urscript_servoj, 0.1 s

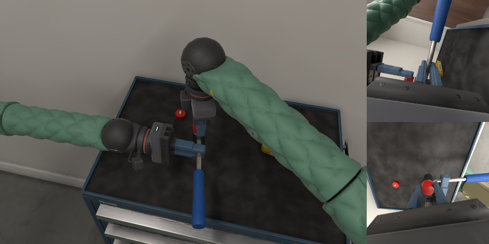R joints 90 53 -78 117 -85 101 -54, 681 -231 167, 0 0 -100, -88 -47 0, 30. L joints 65 26 -79 116 -136 10 -65, 637 -250 125, 14 -99 0, -1 0 -100, 10. Torso joints 684. Camera 177 -386 817, 59 23 -77, 36 -93 0
servoj([1.5725, 0.9285, -1.3529, 2.0442, -1.4817, 1.7600, -0.9354]) # right
rq_move(187) # right
servoj([1.1349, 0.4607, -1.3821, 2.0249, -2.3752, 0.1678, -1.1259]) # left
rq_move(231) # left
set_torso([0.684])

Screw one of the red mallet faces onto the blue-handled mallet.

servoj([1.5732, 0.9309, -1.3625, 2.0459, -1.4830, 1.7492, -0.4772]) # right
rq_move(255) # right
servoj([1.1264, 0.4602, -1.3821, 2.0229, -2.3808, 0.1625, -1.1299]) # left
rq_move(254) # left
set_torso([0.688])
